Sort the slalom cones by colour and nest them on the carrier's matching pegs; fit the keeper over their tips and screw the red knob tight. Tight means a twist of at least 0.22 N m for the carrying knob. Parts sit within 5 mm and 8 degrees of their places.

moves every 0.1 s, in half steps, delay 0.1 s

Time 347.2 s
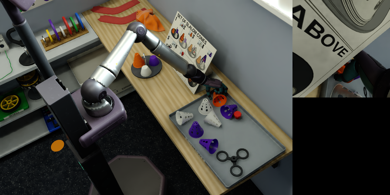C549 R548850541516594469598490519054t515511625i524580626m506579625r490541566l478539560e454738558

Rt500503500i500495500m500495500
Rt500504500i500494500m500495500
Rt500504500i500494500m500495500
Rt500504500i500494500m500495500
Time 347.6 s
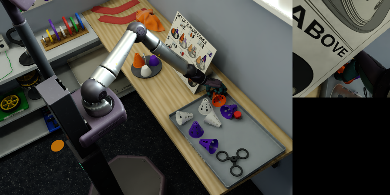C549 R548850541516594469598490519044t515514625i524573626m506574626r490541566l478539560e454738558

Rt500500499i500494500m500500499
Ri500494500m500501500
Ri500494500
Rt500503500i500499500m500499500
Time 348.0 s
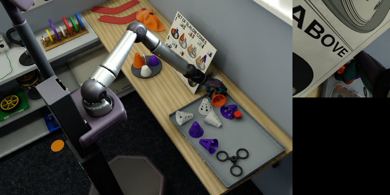C549 R548850541516594469598490519043t515513624i524567626m507574626r490541566l478539560e454738558

Rt500507500i499499499m500497499r500500499l501501498
Rr500500497
Rt500506500i499497499l501500497
Rm500497500r500500497l500500497
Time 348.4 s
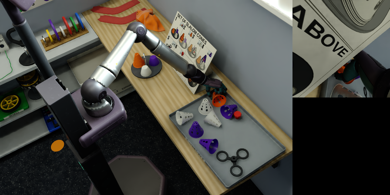C549 R548850541516594469598490519041t515515624i523568625m507573625r490541563l479539557e454738558

hold
Rr500501498
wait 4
R497500497
hold
hold
hold
R500496497
R500490497
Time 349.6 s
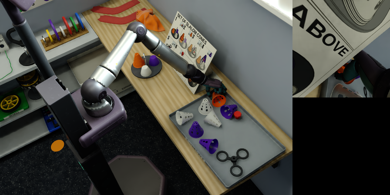C549 R547850541516594469598490519040t515515625i523567625m507573626r490541561l478539555e454738558

R500480497
R500472497
R500460497
R501452496
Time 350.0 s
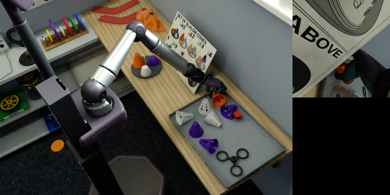C549 R547847541516594469598490519040t515515625i523567625m507573626r490541561l478539555e452735558

R501442496
R500438494502500501500
R500432494
R497432495
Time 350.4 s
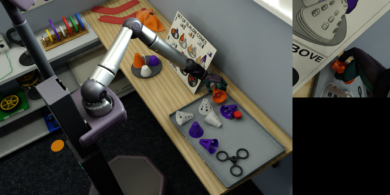C549 R548837541515594470598490519040t515515625i523567625m507573626r490541561l478539555e449729558

R488434495502500501500
R481434494506502502500e470452495
R465440491510504504500e475434480
R451442492516508503500e478416465
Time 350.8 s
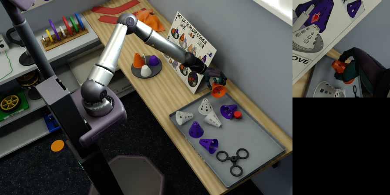C549 R546825541515595472598490518040t515515625i523567625m507573626r490541561l478539555e444720557

R433448492522510506500e483396440
R419452493526512507500e489384413
R408458496530512508500e494382391
R401462501533514508500e492392381
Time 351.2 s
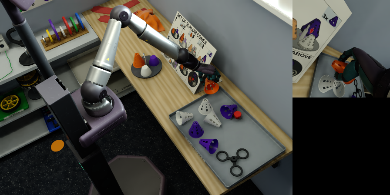C549 R534817540511598484599491511040t515515625i523567625m507573626r490541561l478539555e442700543

R398466507534516506500t501506500i500497500m499498499l500501499e491410386
R400472516536518505500
R403478529536520505500
R406484540537520503500
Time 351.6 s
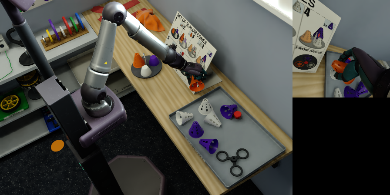C549 R517811543507600503600493500040t515515625i524568626m506573625r490541561l478540555e439686525

R408492547537522503500
R407498551537522500500
R407504554538524499500
R404506557538524499500
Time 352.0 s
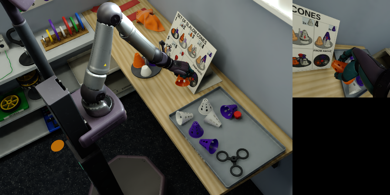C549 R501810553509597524599495485040t515515625i524568626m506573625r490541561l478540555e437682519

R404506557538524496500
R403504559537522495500
R405502560538522493500
R406500561536522492500
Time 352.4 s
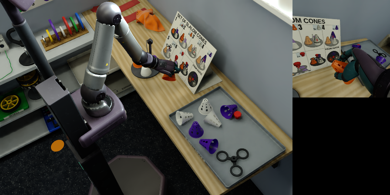C549 R484810564516589543595497470040t515515625i524568626m506573625r490541561l478540555e437684523

R408500560538524490500
R408502560536524489500
R412506558535524488500
R416506559532526485500
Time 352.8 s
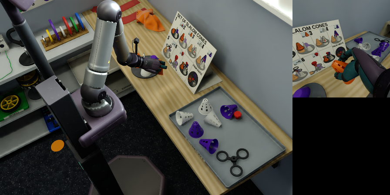C549 R469810576529576558590499456040t515515625i524567626m506573625r490541561l478540555e434690536

R422506559531526482500
R424506559530528481500
R429506557530528481500
R431506557528530480500
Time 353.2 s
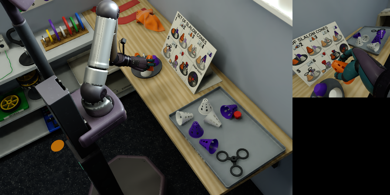C549 R456811587546561565582500442040t515515625i524567626m506573625r490541561l478540555e428701551

R434508557527530478500
R437508557525530477500t499506499i500497499l501500500
R439508558524528476500
R441508558524528476500
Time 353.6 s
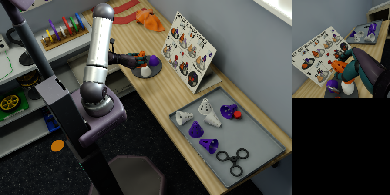C549 R446812598565543563570500428040t515515625i524567626m506573625r490541561l478540555e418714564

R444510557521528476500
R449512559518528476500e429584541
R460512558517526478500e424576532
R470510559514522481500e422572525
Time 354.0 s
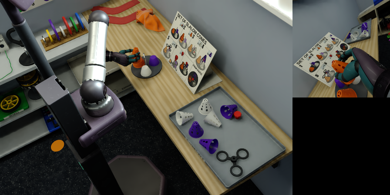C549 R437813608580526554556500417040t514515625i524567626m506573625r490541561l479540555e406728572

R484510555512520484500e430568519
R494510553509518487500e438564512
R503510548506514490500e451562510
R507508543504512493500t501506499e469556508
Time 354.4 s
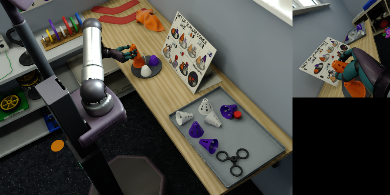C549 R435815618588514545545500411040t514515625i524567626m506573625r490541561l479540555e395740574

R509508535502510494500
R509506529502508494500
R507506519
R504502514501502498500
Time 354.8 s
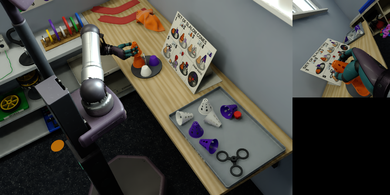C549 R436816624591510539539500408040t515515624i524567626m506573625r490541561l479540555e394748576

R502500504
hold
hold
R500498497501500498500
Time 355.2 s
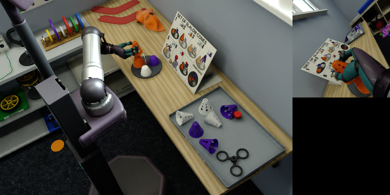C549 R437817626592509539539500408040t515515624i524567626m506573625r490541561l479540555e394749576

hold
hold
R500500497
R500504497
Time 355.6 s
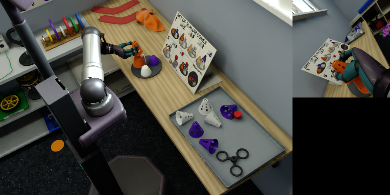C549 R437817626592509539539500408040t515515624i524567626m506573625r490541561l479540555e394749576

R498512499
R498518499
R497528497
R498532496501500498500t502505500m501498500
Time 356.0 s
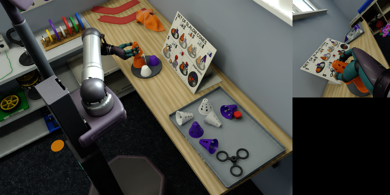C549 R437820626592508539539500408040t515515624i524567626m506573625r490541561l479540555e393752576

R498538496
R498540496500500497500
R498540496500500497500
R497540497
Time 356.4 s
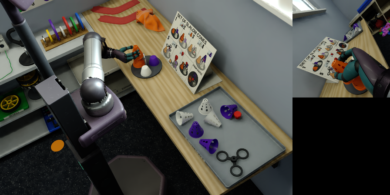C549 R436827626592507538539500408040t516515624i524567626m507573626r490541561l479540555e393760576

R498542496501500498500
R498542496501498498500
R498536496
R498526496501498498500
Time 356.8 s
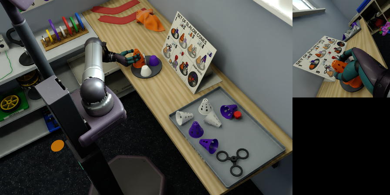C549 R436834626592506539539500408040t516515624i524567626m507573626r490541561l479540555e392768575

R498518496
R498512496
hold
hold
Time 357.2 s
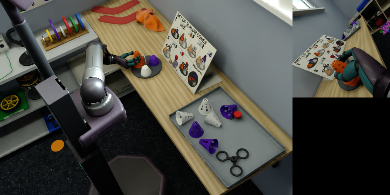C549 R436837625592505539539500408040t516515624i524567626m507573626r490541561l479540555e392772575

hold
Rt499505499
Rt500503500i500499500m500499500
Rt500499500i500501500m500501500
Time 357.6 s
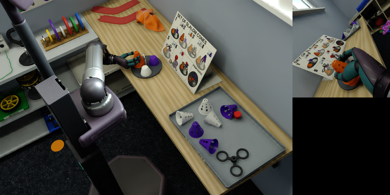C549 R436837625592505539539500408040t515515624i524567626m507573626r490541561l479540555e392772575

Rt501497500i500503500m500502500
Rt501496500i500504500m500505500
Rt500491500i500516500m500510500r500500502l500500501
Rt499496500i500514500l500500502
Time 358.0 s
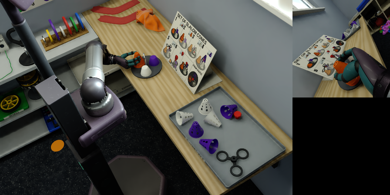C549 R436837625592505539539500408051t516510625i524574626m507579626r490541561l479540555e392772575

Rt499499500l500500502
Rr500500502l500500502
Rt500502500r500500502
Rr500500502l500500502
hold
Rr500499501l500499501
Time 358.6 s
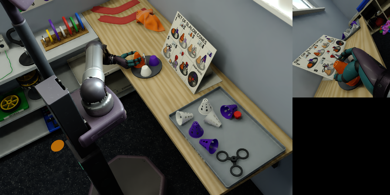C549 R436837625592505539539500408059t515510624i524584626m507584626r490541565l478539559e392772575

Rr500499501
hold
Rl501500501
Rl501500501
R501496496
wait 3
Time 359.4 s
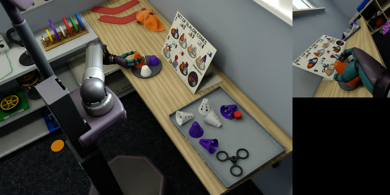C549 R436837625592505539539500408059t515510624i524584626m507584626r490540566l479539560e392771575

Rt500499500i500501500m499501500
R497494497t500496500i500504500m499504500
R495490496
R492480493
R489472491500498503500
R484462488499498504500t500499500
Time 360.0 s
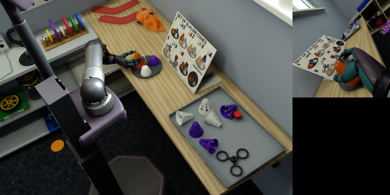C549 R435835625592505539539500408067t515506624i524588626m506588626r490540566l479539560e392768575

R478456486498496506500
R478450483496494507500
R482446479495492509500e491414498
R490446472494490513500
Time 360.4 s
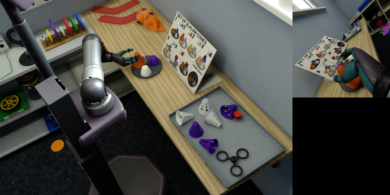C549 R432828623590510542542500409067t515505624i524588626m506588626r490540566l479539560e391755576

R496452465491488516500
R507458456490484520500
R519464448489480522500
R530470441485476524500
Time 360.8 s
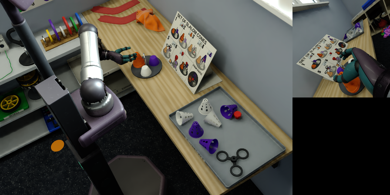C549 R431820618585521549550500413067t515505624i524588626m506588626r490540566l479539560e394736573

R538476438482474527500
R540478436479474527500
R540478436479474527500
R543478436478474526500
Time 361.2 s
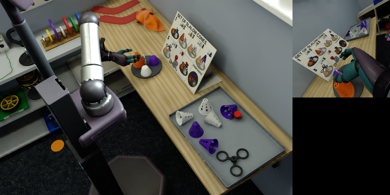C549 R437817608571539558563500422067t515505624i524588626m506588626r490540566l479539560e402718567

R545478436476474524500
R547478437475474523500
R548478439473474522500
R553482437474474520500
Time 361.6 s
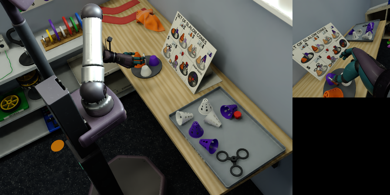C549 R444814597554557562575500434067t515505624i524588626m506588626r490540566l479539560e412703557

R557484435476474519500
R565488432474476517500
R571490432476476516500
R579494431474478514500
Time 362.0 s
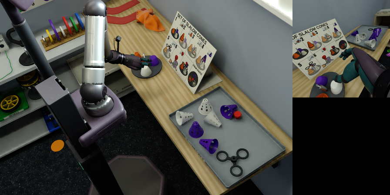C549 R454812586538572559584500446067t515505624i524588626m506588626r490540566l479539560e420692546

R585500431475478513500
R590504430477480511500
R593504427477480511500
R593502427475480510500
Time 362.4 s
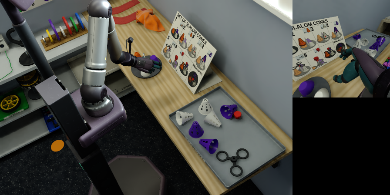C549 R468813574524582552591500458067t515505624i524588626m506588626r490540566l479539560e428687535

R593500427475480510500
R593502427476480509500
R595504429475480507500
R595504429476480506500
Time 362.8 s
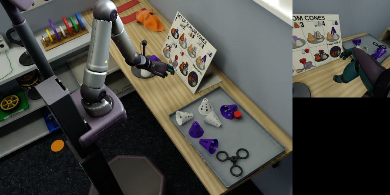C549 R484814562513590541595500469067t515505624i524588626m506588626r490540566l479539560e435684526

R592504429475480504500
R587504428475480504500
R586506426475480504500
R587506428475480504500
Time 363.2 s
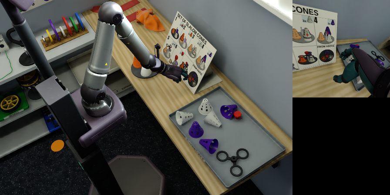C549 R499815549505596528598500481067t515505624i524588626m506588626r490540566l479539560e441685522

R589506429475480502500
R585508434476482500500
R580512440479484500500
R569516446480486501500
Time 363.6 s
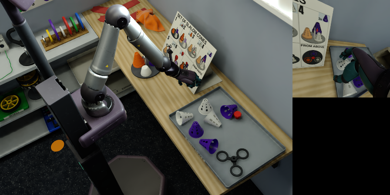C549 R514817537501599514600500493067t515505624i524588626m506588626r490540566l479539560e448688519

R559522454483488501500
R549530463487490499500
R541536469491494498500
R532538475494496498500
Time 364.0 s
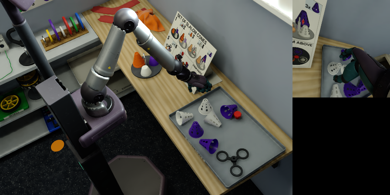C549 R524821528499600504600501500067t515505624i524588626m506588626r490540566l479539560e456693518

R526536480496496499500
R520530483496496499500
R516524485
R509516489
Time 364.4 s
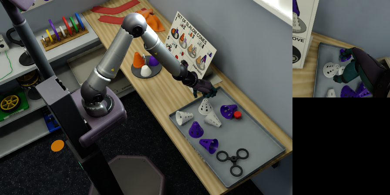C549 R529828525500600501600500503067t515505624i524588626m506588626r490540566l479539560e462698517

R507510492
hold
R500502497499500502500
hold
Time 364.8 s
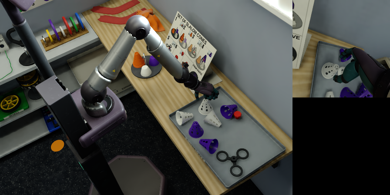C549 R531830524500600501600500503067t515505624i524588626m506588626r490540566l479539560e463699516

hold
hold
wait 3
R497498500
hold
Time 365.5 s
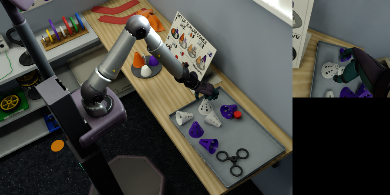C549 R530830524499600500600501503067t515505624i524588626m506588626r490540566l479539560e463699517

hold
hold
R498502499
R498508499
R498514499
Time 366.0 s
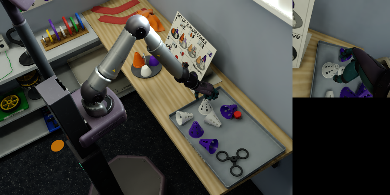C549 R530830524499600500600501503067t515505624i524588626m506588626r490540566l479539560e463700517

R500520497
R498528499
R498534499
R498538499
